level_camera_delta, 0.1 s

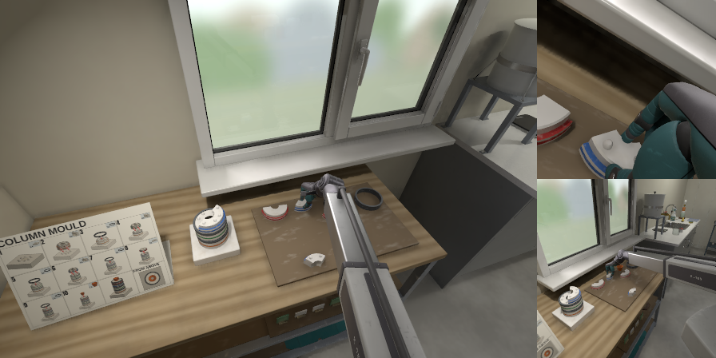R 150 833 760, -16 99 -4, -21 0 98, 8, tips 15 26 122, 16 64 123, 6 33 80, -8 30 73, -16 31 64. Base. Camera 883, 0 68 74, 100 0 0

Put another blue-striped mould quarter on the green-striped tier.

R500494500500500500492t501512496i501491498m500499496r500499496l500499496 B500500500
